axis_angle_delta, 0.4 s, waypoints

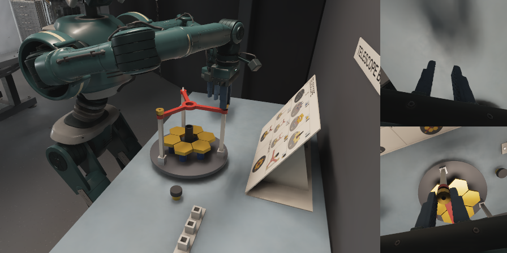R 478 -11 1038, 2 -1 -100, -9 -100 1, 23. L 357 318 910, 0 0 -100, 87 -50 0, 28. Base. Camera 622 -753 1382, -28 82 -50, 94 33 1

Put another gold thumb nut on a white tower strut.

right position: 0.1 0.0 -0.3; rotation: 0.01 -0.01 -1.00 51.2; gripper: 0.0
left position: 0.1 0.0 0.0
base: 0.0 0.0 0.0
